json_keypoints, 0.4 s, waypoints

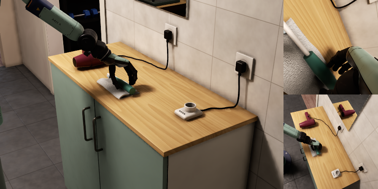R 619 192 31, 33 -32 -89, 70 72 0, 49, tips 15 15 125, 22 78 125, 4 78 125, -13 77 122, -28 80 109. Camera 1018 -1265 731, -20 87 -44, 98 21 -1
{"arm": {"points": [578.9, 230.3, 137.8, 594.7, 167.8, 30.9, 642.5, 217.0, 31.2], "thumb": [15.2, 14.7, 124.5], "index": [21.5, 78.5, 125.3], "middle": [4.2, 78.2, 125.4], "ring": [-12.8, 77.1, 121.8], "little": [-28.0, 79.8, 109.4]}}

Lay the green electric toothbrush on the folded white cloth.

{"arm": {"points": [578.9, 230.3, 151.8, 594.9, 168.1, 44.9, 642.0, 216.6, 45.2], "thumb": [14.9, 15.5, 124.6], "index": [21.4, 78.2, 125.2], "middle": [4.3, 78.7, 125.3], "ring": [-12.8, 78.3, 121.8], "little": [-28.0, 80.2, 109.4]}}
